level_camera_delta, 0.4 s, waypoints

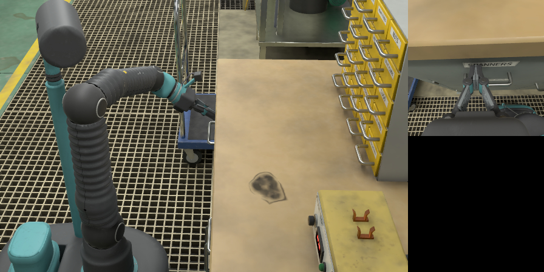R 27 954 1494, 83 56 -3, -3 0 -100, 0. Camera 1044, 0 57 82, 100 0 0

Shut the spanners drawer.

R510497500500500498500
